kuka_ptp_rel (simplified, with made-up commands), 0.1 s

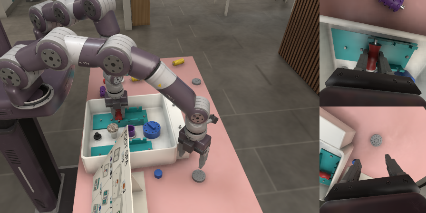R joints 17 63 16 53 0 48 118, 566 -347 914, 0 0 -100, 71 -71 0, 70. L joints -40 70 -12 125 70 -2 -120, 309 -7 837, -1 6 -100, 100 1 -1, 30. Torso joints 803. Base. Camera 383 -887 1637, 10 75 -66, 99 -13 0

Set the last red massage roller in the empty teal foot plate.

L: PTP_REL {A1 -0.07, A2 -0.04, A3 0.53, A4 -0.41, A5 -1.55, A6 -0.04, A7 1.62}
L: GRIP(25.2)
